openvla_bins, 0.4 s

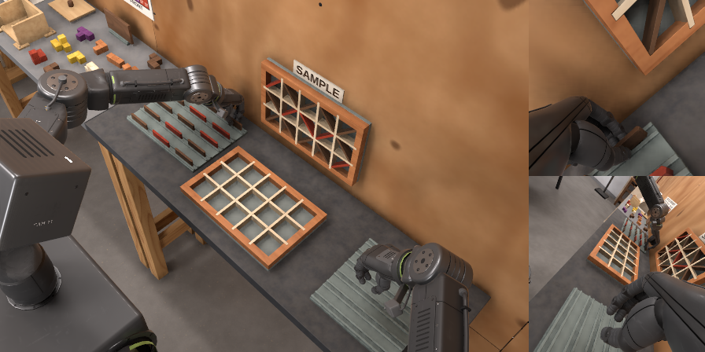R 195 197 956, -1 63 78, -57 -64 51, 14, tips 13 26 104, 20 53 105, 5 53 105, -9 33 55, -17 33 50. L -82 -147 1372, -1 63 78, -69 56 -46, 3, tips 12 -32 105, 20 -46 105, 5 -48 106, -8 -33 54, -18 -33 49. Base. Camera 995, 0 -63 -78

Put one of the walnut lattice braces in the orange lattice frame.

128 128 128 128 128 128 45 128 128 128 128 128 128 128 128 128 128 128 128 128 128 128 131 120 111 127 126 125 0 127 129 129 127 129 128 128 128 128 128 128 126 128 128 127 128 128 128
